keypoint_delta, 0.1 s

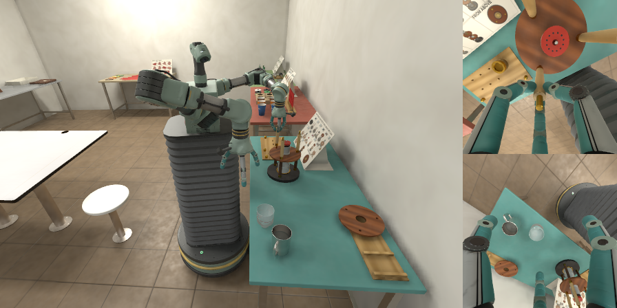R 19 491 711, 0 100 0, -8 0 100, 142, tips 0 -82 147, 71 41 147, -71 41 147. L 268 577 1271, 0 100 0, -9 0 -100, 13, tips 0 14 145, 13 -7 145, -13 -7 145. Base. Camera 867, -2 50 86, 100 4 0

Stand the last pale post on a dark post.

Rm500500500 L500505500501500505500500496t500479487i475517482m526517480 B500500500
